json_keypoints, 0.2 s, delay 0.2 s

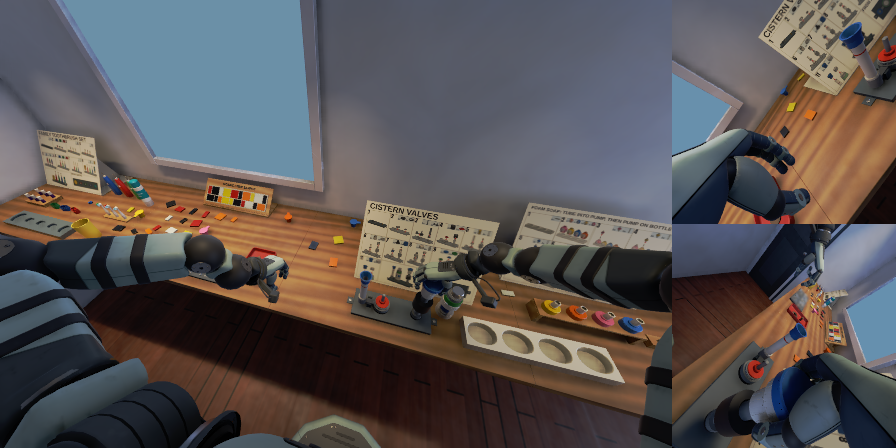R 520 -140 181, 0 0 -100, 10 99 0, 48, tips 12 9 105, 17 70 105, 3 69 105, -11 70 103. L 420 274 193, 0 0 -100, -100 8 0, 28, tips 13 -19 105, 20 -59 105, 5 -60 105, -8 -34 55. Base. Head 16 44. Camera 133 23 752, 69 20 -70, 28 -96 0
{"right": {"points": [519.5, -139.9, 300.5, 516.5, -173.7, 180.5, 523.6, -105.9, 180.5], "thumb": [12.3, 8.9, 104.7], "index": [17.3, 70.0, 105.1], "middle": [2.8, 69.5, 105.0], "ring": [-11.0, 70.0, 102.6]}, "left": {"points": [419.6, 273.7, 312.9, 395.9, 276.1, 192.9, 443.3, 272.2, 192.9], "thumb": [12.5, -19.1, 104.6], "index": [19.8, -58.9, 105.0], "middle": [4.9, -59.7, 105.1], "ring": [-8.1, -33.6, 55.1]}, "base": [0.0, 0.0, 0.000], "head": [0.280, 0.767]}

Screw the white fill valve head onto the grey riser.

{"right": {"points": [519.6, -139.1, 301.3, 534.2, -163.1, 181.3, 504.0, -115.3, 181.4], "thumb": [12.2, 14.9, 104.7], "index": [17.2, 63.7, 105.1], "middle": [3.4, 63.7, 105.0], "ring": [-11.0, 65.0, 102.5]}, "left": {"points": [419.7, 274.5, 312.6, 396.1, 276.8, 192.6, 443.4, 272.8, 192.6], "thumb": [12.2, -19.2, 104.6], "index": [19.9, -59.4, 105.0], "middle": [4.9, -60.4, 105.3], "ring": [-8.2, -33.7, 54.7]}, "base": [0.0, 0.2, 0.000]}
